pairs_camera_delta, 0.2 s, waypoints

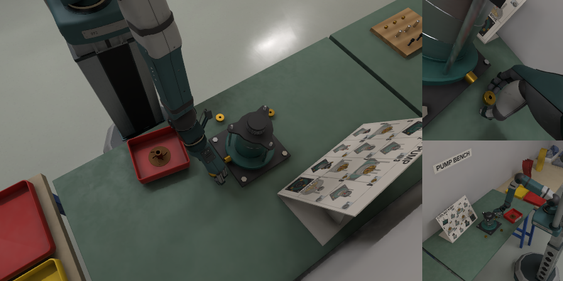R 6 99 870, -1 45 89, 64 69 -34, 41, tips 15 19 124, 24 75 125, 6 75 125. Base. Camera 837, 0 -45 -89

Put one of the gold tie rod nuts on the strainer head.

position x=+1 y=+0 z=-1 rotation rx=+0.1 ry=+0.1 rz=-0.1 grip=-18 thumb thumb_x=+0 thumb_y=+12 thumb_z=+0 index index_x=+0 index_y=-11 index_z=+0 middle middle_x=+0 middle_y=-12 middle_z=+0 | base forward=+0 left=+0 turn_left=+0.0
